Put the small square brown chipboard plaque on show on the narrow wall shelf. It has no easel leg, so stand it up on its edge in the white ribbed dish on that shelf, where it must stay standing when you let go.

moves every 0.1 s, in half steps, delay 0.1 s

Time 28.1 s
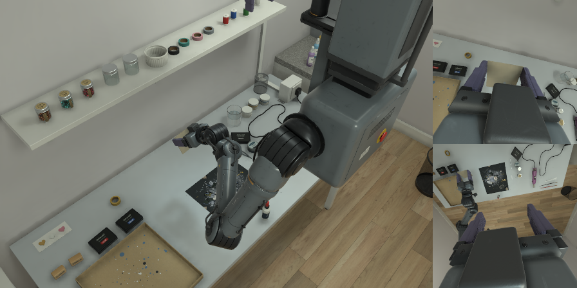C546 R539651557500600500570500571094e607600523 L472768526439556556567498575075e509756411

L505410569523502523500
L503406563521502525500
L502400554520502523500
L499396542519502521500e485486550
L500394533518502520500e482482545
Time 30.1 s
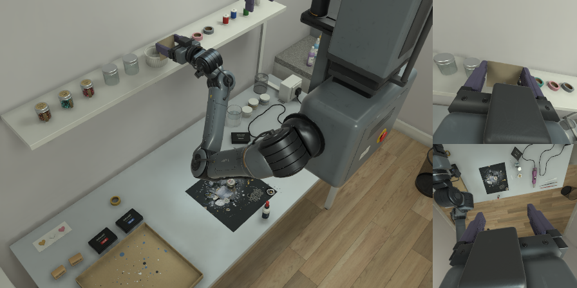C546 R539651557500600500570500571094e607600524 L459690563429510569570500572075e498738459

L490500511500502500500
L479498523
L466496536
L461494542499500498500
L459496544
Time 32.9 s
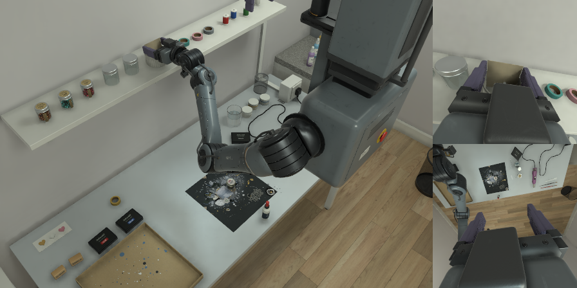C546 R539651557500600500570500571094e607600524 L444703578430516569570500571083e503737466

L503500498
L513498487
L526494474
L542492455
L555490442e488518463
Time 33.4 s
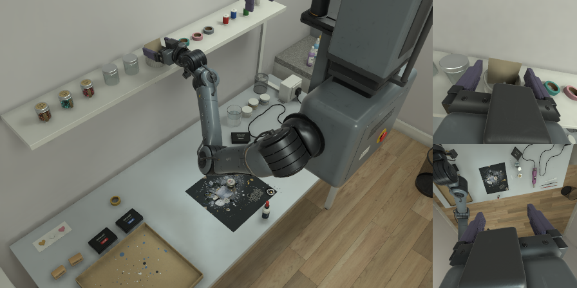C546 R539651557500600500570500571094e607600524 L448702575430516569570500571094e503739464

L559488440
L555488445
L544492457
L527496472
L513498487
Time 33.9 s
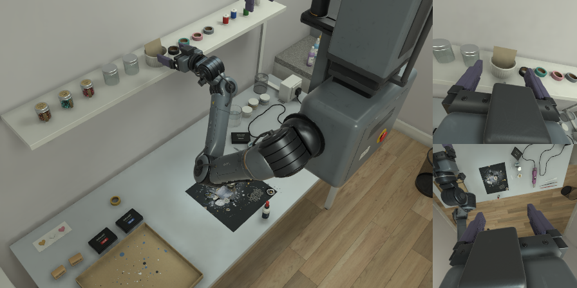C546 R539651557500600500570500571094e607600523 L462699561430516570570500571094e500742455

hold
hold
hold
hold
hold
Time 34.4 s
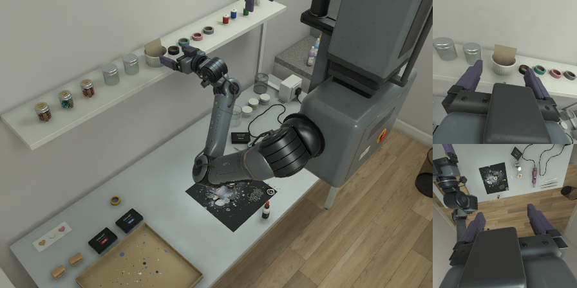C546 R539651557500600500570500571094e607600523 L464699559430516569570500571094e499741455

hold
hold
hold
hold
hold
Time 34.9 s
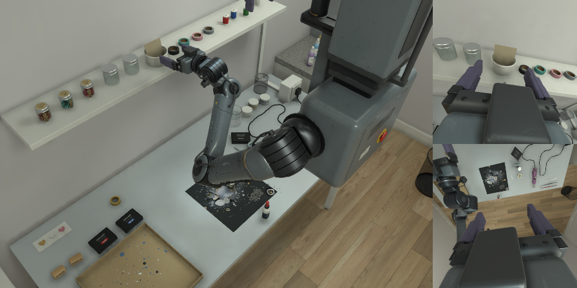C546 R539651557500600500570500571094e607600523 L464699559430516569570500571094e499741455

done
